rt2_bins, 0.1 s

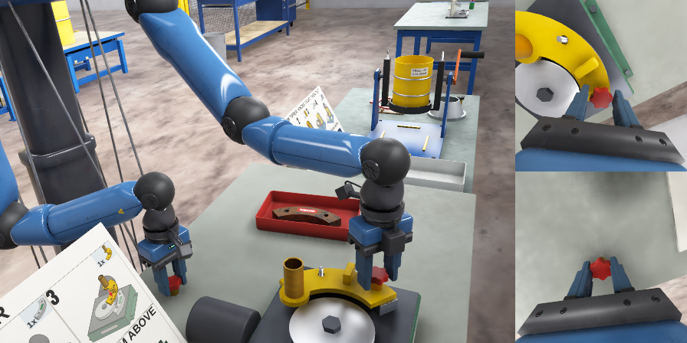R 321 -16 26, -1 0 -100, 2 -100 0, 34. L 693 165 119, 0 0 -100, 44 90 0, 44. Base. Camera 981 -409 657, -62 64 -46, 74 67 -7

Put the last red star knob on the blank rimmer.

0 128 128 128 128 128 128 204 128 128 128 127 128 172 136 128 128 128
